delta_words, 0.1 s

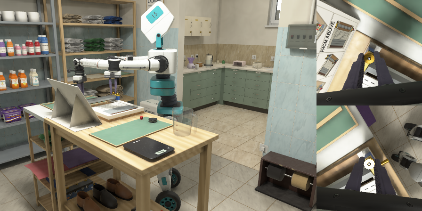R -356 471 2115, 0 100 -1, 100 0 8, 23. L -560 470 1915, 0 100 0, 14 0 99, 23. Base. Camera 572, 0 26 96, 100 -1 0

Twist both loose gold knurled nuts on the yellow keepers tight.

R left 1 up 1 cw 5 open 15 L up 1 cw 6 open 15 B500500500
